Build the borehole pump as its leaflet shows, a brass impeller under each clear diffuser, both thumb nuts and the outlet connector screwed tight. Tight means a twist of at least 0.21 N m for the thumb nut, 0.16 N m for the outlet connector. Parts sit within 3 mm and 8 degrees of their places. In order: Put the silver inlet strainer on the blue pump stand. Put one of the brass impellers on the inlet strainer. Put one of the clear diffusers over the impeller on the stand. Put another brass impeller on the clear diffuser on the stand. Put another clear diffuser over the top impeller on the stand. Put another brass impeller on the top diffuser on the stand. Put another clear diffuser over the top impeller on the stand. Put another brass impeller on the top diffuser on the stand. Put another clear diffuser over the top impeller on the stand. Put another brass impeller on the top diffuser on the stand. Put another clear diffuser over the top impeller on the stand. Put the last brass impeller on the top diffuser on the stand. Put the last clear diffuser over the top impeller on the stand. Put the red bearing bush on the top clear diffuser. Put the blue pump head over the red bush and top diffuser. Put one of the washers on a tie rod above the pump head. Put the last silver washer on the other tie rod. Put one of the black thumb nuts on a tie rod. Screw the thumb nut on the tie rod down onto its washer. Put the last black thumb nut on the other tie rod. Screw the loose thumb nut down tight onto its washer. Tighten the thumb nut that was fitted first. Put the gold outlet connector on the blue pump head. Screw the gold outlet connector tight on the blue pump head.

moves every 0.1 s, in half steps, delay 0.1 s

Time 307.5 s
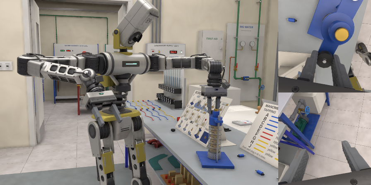C507 R476554464546569445423500436065e383505514 L590562542500600500401500488035e594502614

L500500500
hold
L502500499500492500500
L500500500500454500500
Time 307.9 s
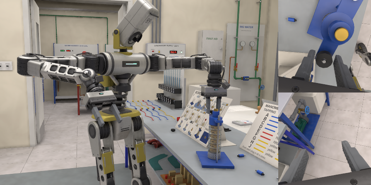C507 R476554464546569445423500436065e383505514 L590562542500600500401500485037e594502614

L500500500500414500500
L500500500500396500500e499492498
L500500500500392500500
L500498500500392500500
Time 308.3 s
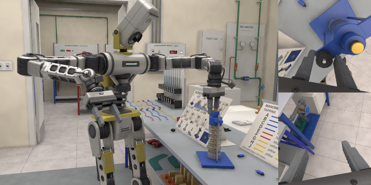C507 R476554464546569445423500436065e383505514 L590562542500600500435500424037e594501614

L500500500500392500500
L501500502500390500500e500496500
L501500502500390500500
L500500500500392500500
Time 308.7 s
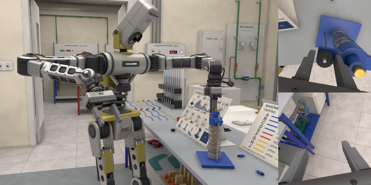C507 R476554464546569445423500436065e383505514 L590562542500600500512500401037e594501614

L500500500500392500500e500500500
L500500500500392500500
L500500500500392500500e499492498
L500500500500390500500
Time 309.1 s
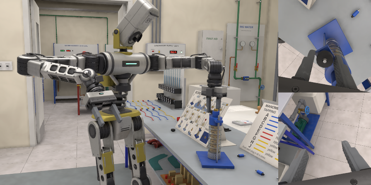C507 R476555464546570445423500436065e383505514 L590562542500600500580500440037e594501614

L499500498500390500500
L499500498500392500500
L500500500500392500500e500498500
L500500500500392500500
